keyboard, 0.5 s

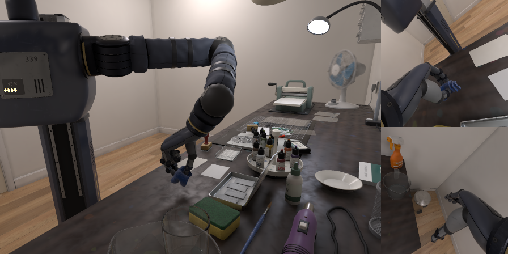R -263 9 248, 0 100 0, 21 0 -98, 96, tips 15 -12 123, 21 106 124, 4 106 125, -13 107 122, -28 104 102. L -34 274 555, 0 100 0, 92 0 -39, 13, tips 15 -33 123, 24 -61 125, 6 -62 124, -10 -43 56, -22 -42 51. Camera 336, -1 27 96, 100 3 0

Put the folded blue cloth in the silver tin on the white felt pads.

L> d52 r7 s3 k4 q31 l1 x13 thumb 1 -1 0
